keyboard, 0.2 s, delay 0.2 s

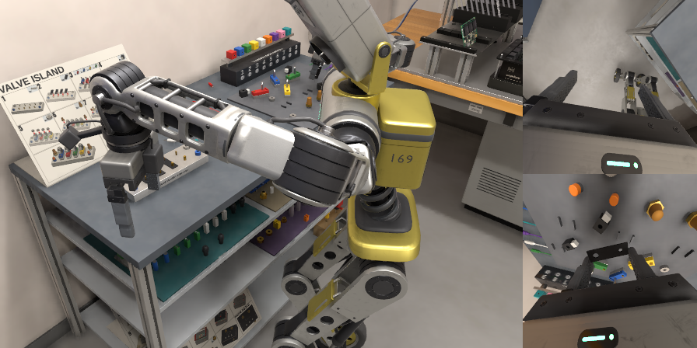R 203 710 1652, -18 94 30, -28 24 -93, 63. L -194 488 587, 0 100 0, 15 0 99, 110. Base. Camera 805, 0 59 81, 100 -1 0

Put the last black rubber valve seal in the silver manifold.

R> a32 s36 i2 q17 l6 x6
